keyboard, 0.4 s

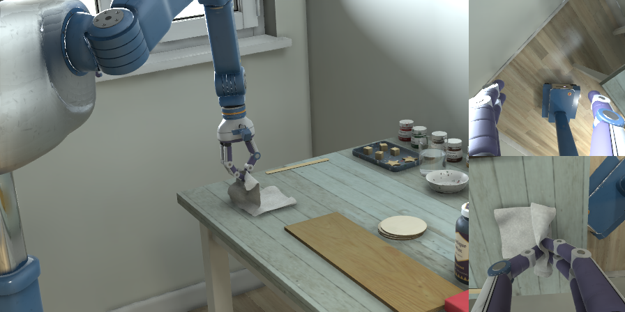R -36 671 1715, 3 100 -7, -91 0 -42, 0, tips 0 -13 143, 12 0 145, -12 0 146. L -484 452 2031, 0 100 0, 95 0 -31, 126, tips 0 75 145, 12 -74 147, -12 -74 147. Camera 759, -3 34 94, 100 8 0

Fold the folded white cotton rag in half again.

R> a20 f10 s11 k1 q2 l1
